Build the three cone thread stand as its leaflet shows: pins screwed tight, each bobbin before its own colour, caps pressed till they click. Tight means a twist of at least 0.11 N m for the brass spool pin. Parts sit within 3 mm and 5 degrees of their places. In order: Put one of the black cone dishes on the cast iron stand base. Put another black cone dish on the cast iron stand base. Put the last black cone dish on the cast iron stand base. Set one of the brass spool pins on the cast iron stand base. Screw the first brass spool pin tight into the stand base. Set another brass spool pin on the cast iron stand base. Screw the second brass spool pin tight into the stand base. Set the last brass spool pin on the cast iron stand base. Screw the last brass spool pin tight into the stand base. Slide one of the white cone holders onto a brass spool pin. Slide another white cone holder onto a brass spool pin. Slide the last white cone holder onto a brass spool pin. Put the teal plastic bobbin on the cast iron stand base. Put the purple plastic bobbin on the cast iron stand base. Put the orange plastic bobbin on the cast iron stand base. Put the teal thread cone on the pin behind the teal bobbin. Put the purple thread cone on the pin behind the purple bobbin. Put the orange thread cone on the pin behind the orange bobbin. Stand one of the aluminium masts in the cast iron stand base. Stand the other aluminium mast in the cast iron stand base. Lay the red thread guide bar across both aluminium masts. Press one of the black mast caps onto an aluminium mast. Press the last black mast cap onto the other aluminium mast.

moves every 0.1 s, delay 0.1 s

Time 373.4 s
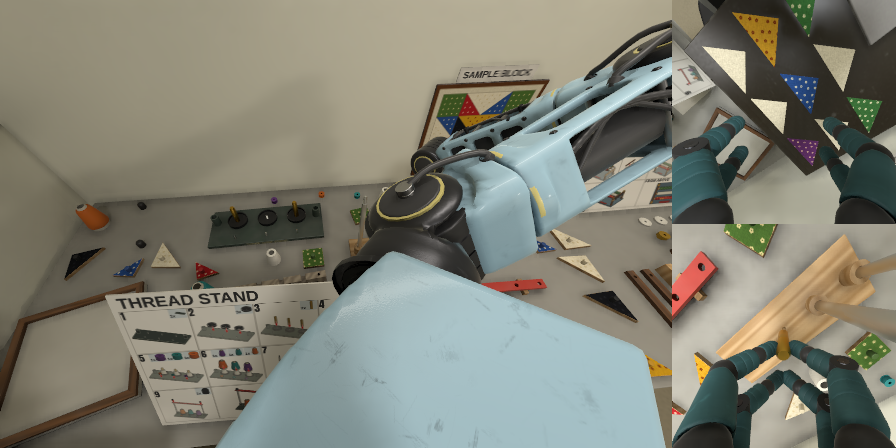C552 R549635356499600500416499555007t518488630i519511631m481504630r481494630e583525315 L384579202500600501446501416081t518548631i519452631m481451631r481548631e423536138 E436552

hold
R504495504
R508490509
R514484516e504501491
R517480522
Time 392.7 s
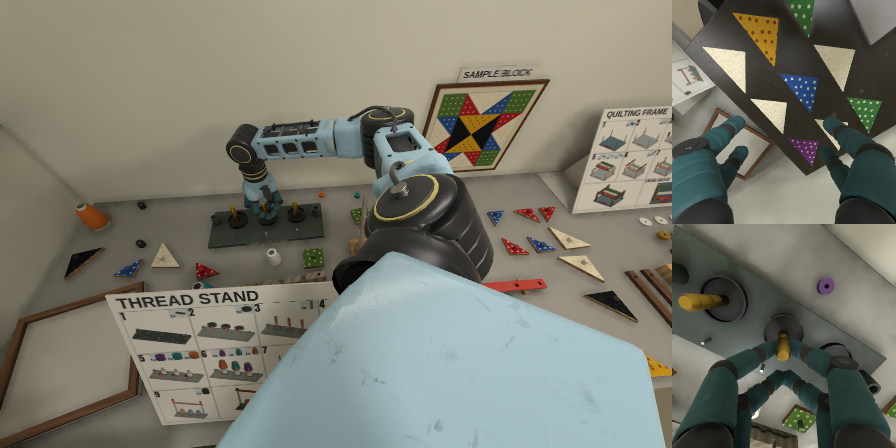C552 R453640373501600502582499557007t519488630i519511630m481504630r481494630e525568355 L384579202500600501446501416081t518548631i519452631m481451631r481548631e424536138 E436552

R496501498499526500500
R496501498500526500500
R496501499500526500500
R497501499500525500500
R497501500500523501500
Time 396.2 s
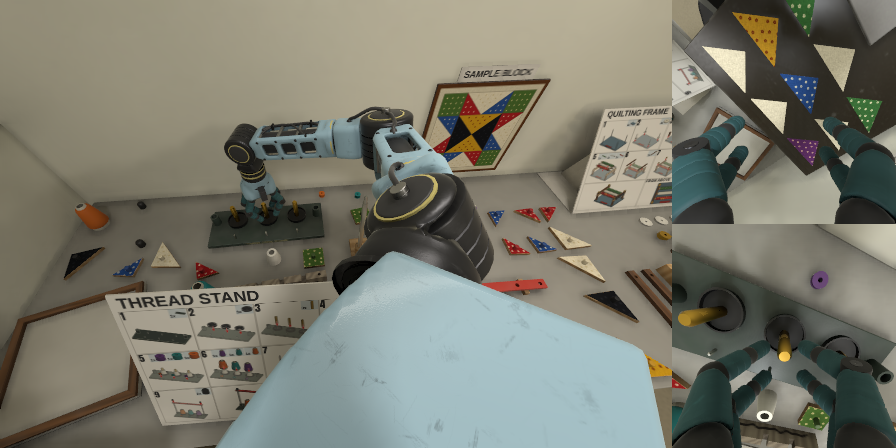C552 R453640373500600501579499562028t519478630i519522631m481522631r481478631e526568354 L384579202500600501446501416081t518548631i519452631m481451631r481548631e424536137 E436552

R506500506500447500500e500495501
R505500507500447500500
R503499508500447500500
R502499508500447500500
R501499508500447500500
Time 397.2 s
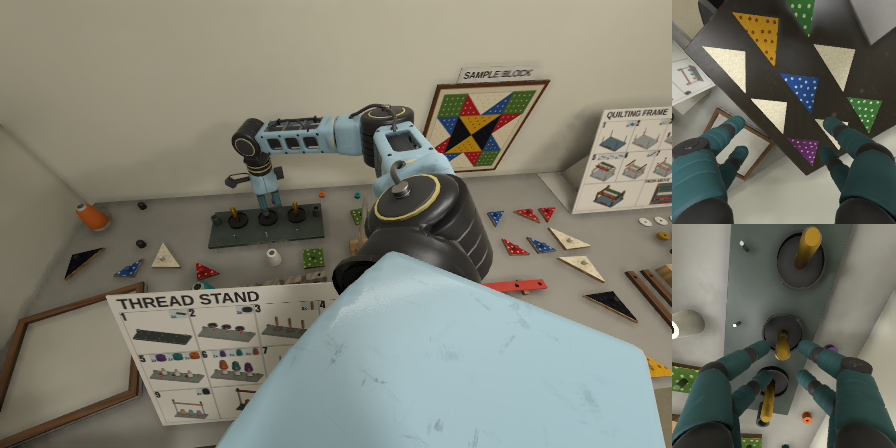C552 R453640379499600500451499587028t519478630i519522631m481522631r481478631e525568354 L384580202500600501446501416081t518548631i519452631m481451631r481548631e424536137 E436552

R494498505501447500500
R493499505500447500500e489499500
R493499504500447500500
R492499502500446500500
R492499501500446500500
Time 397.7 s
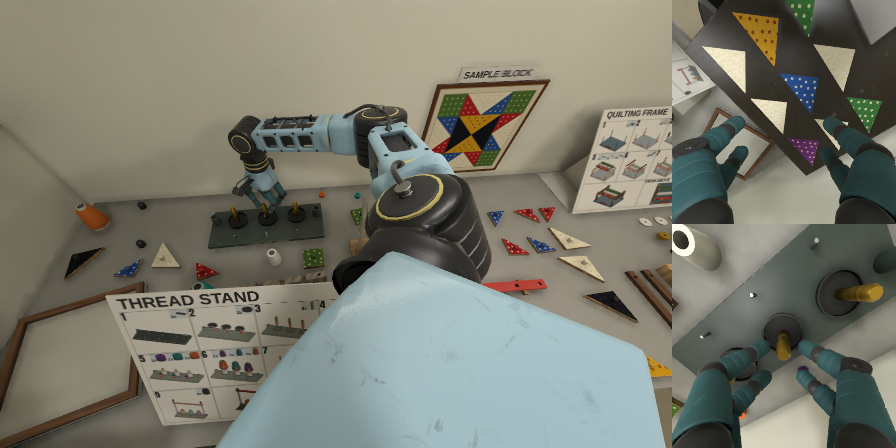C552 R451640380499600500406499534028t519478630i519522631m481522631r481478631e522568354 L384579202500600501446501416081t518548631i519452631m481451631r481548631e424536137 E436552

R492499500500447500500
R492500499500447500500
R492500497501447500500
R493499496501447500500
R493499495501447500500
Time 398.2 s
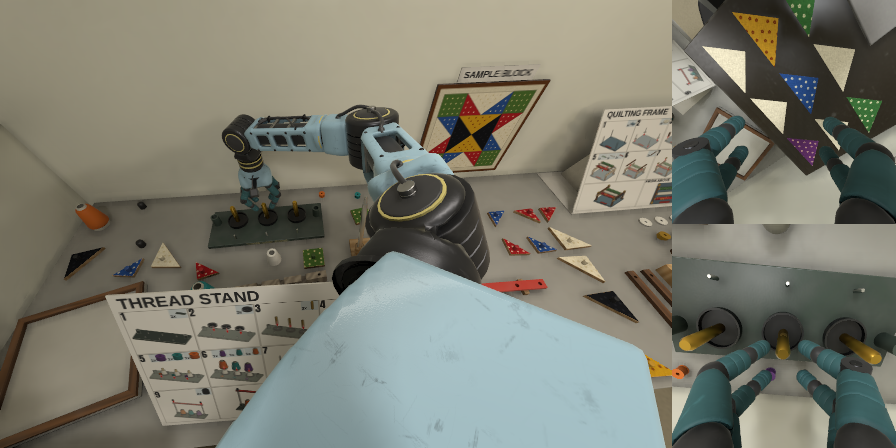C552 R448640380499600499407499464028t519478630i519522631m481522631r481478631e518568354 L384579202500600501446501416081t518548631i519452631m481451631r481548631e424536137 E436552

R494499494500447500500
R495499493500447500500e494498500
R496499492500447500500e496497500
R497499492500447500500
R498500492500447500500
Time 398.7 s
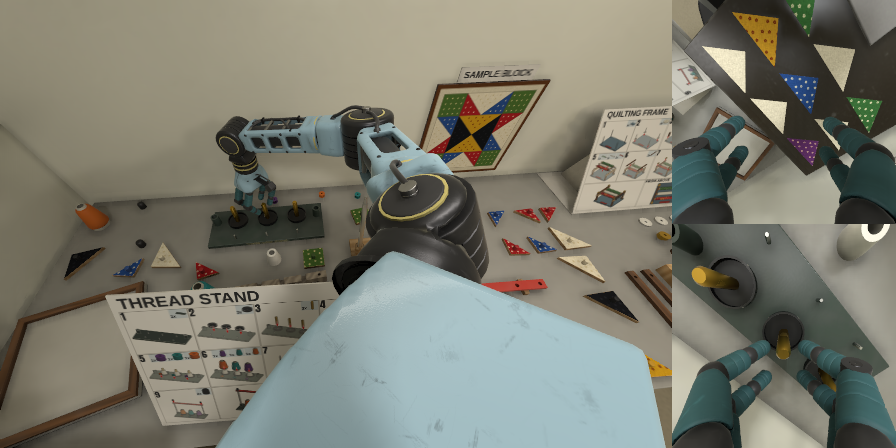C552 R446640377500600499453499412028t519478630i519522631m481522631r481478631e517568354 L384579202500600501446501416081t518548631i519452631m481451631r481548631e424536137 E436552

R499499492500447500500
R500499491500447500500
R502499491500447500500
R503499491500447500500
R504499491500447500500
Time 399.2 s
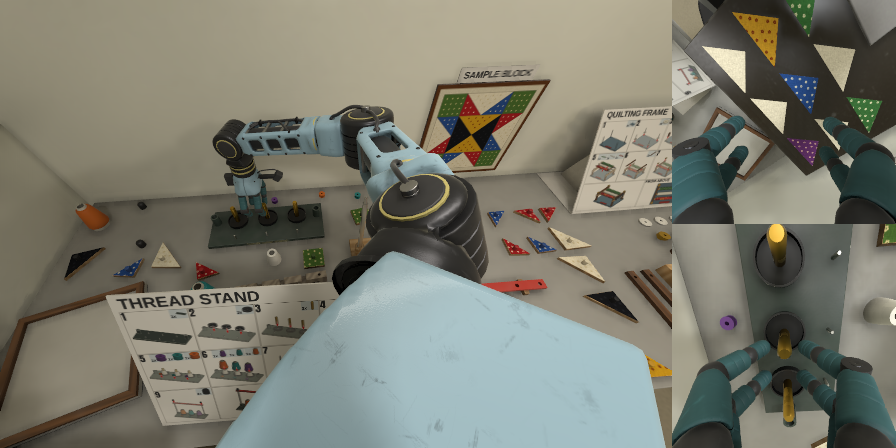C552 R446640374501600499523499403028t519478630i519522631m481522631r481478631e518568354 L384579202500600501446501416081t518548631i519452631m481451631r481548631e424536137 E436552

R505499492500450500500
R505499493500454500500
R505499494500462500500
R505500496500470500500
R503500497500481500500
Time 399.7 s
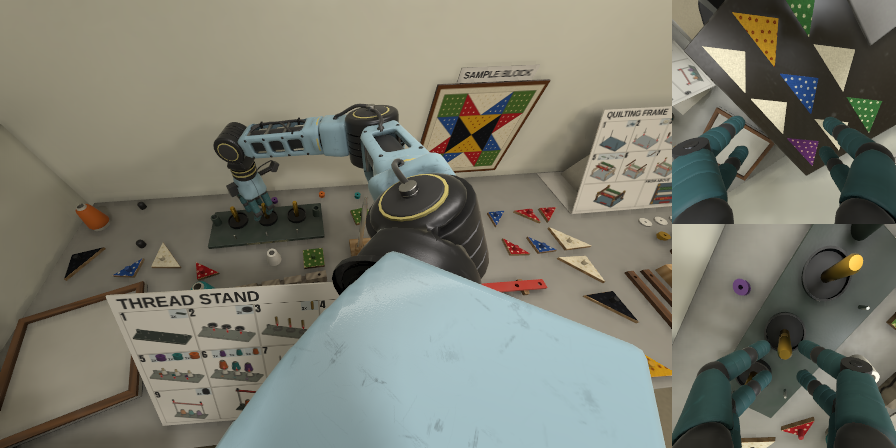C552 R448640372501600500575499434028t519478630i519522631m481522631r481478631e520567354 L384579202500600501446501416081t518548631i519452631m481451631r481548631e424536137 E436552

Re499496501
R501499499
hold
hold
hold
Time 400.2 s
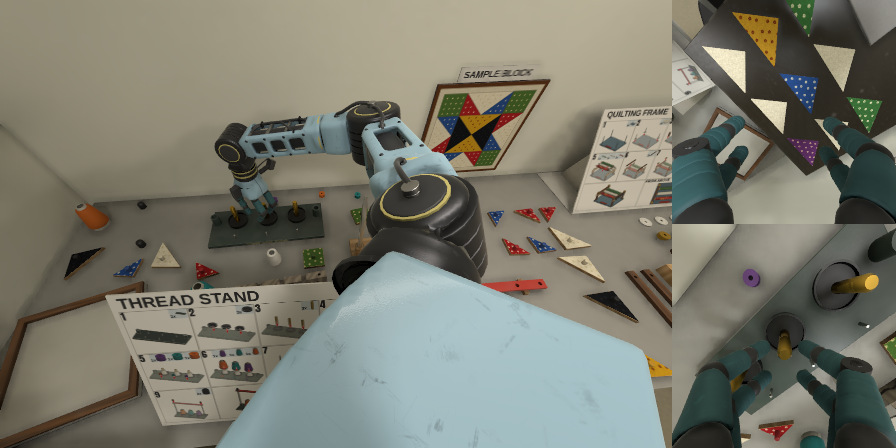C552 R448639372501600500583499444028t519478630i519522631m481522631r481478631e520566355 L384579202500600501446501416081t518548631i519452631m481451631r481548631e424536137 E436552

hold
Rt500503500i500495500m500496500r500504500
hold
R501500499t500504500m500496500
Rt500503500i500495500m500496500r500504500
Rt500503500m500496500
Rt500503500i500496500m500496500r500504500
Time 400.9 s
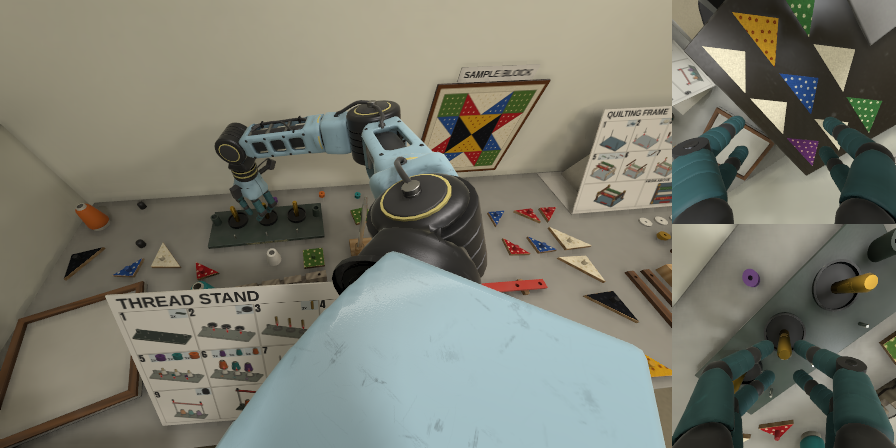C552 R448640372501600500583499444015t519484630i519515631m481516631r481484631e520566355 L384579202500600501446501416081t518548631i519452631m481451631r481548631e424536137 E436552

Rt500503500i500495500m500496500r500504500
Rt500503500m500496500
Rt500503501i500501500m500496501r500504501
R501499500t500499501i500501500m500496501r500504501
Rm500496500r500504500
Rm500494500r500505500
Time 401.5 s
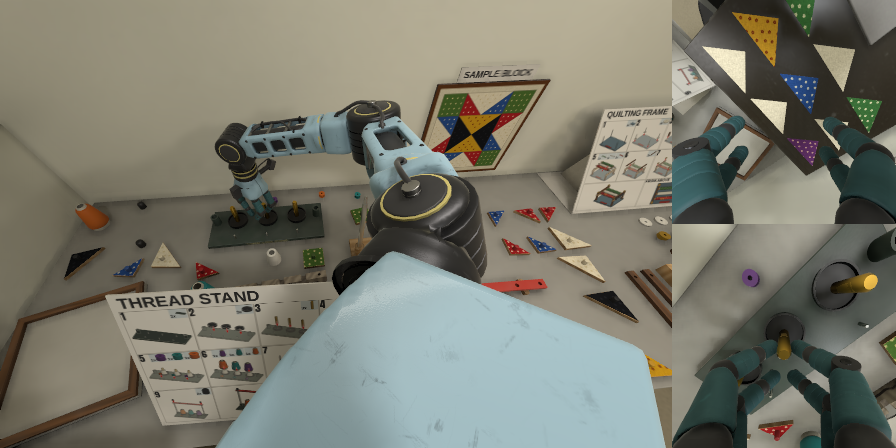C552 R448640372501600500583499444013t519486631i519515631m481510631r481489631e520566355 L384579202500600501446501416081t518548631i519452631m481451631r481548631e424536137 E436552

Rr500506500
Rt500502499i500497499m500499499r500501499
Rt500513495i500482493m500485492r500515492
Rt500522489i500469482m500471480r500528481
Rt500526485i500462474m500465472r500535473
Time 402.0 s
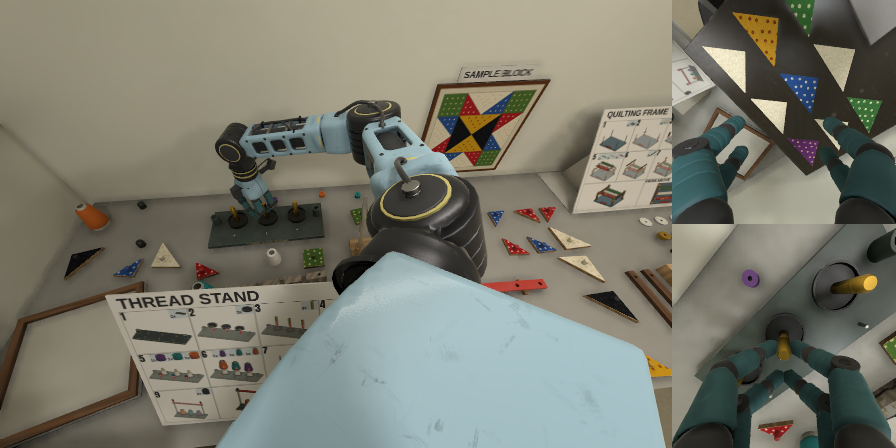C552 R448640372501600500583499444008t519488630i519512631m481505630r481494630e520566355 L384579202500600501446501416081t518548631i519452631m481451631r481548631e424536137 E436552

Rm500466473
hold
R501499499500502500500
R500499500500506500500
R499499501500512500500
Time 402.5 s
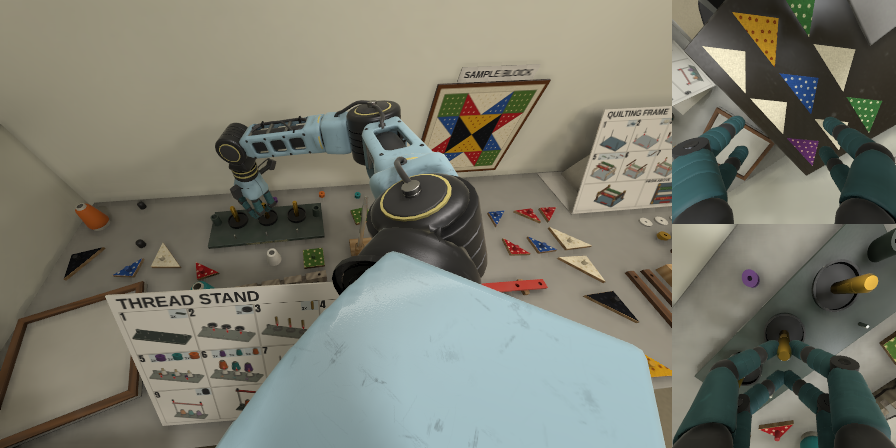C552 R448640372501600500582499442007t519489630i519512631m481504630r481495630e520566355 L384579202500600501446501416081t518548631i519452631m481451631r481548631e424536137 E436552

R498499502500518500500
R498499502501522500500
R498499503501525500500
R498499503501526501500
R498500503500526501500
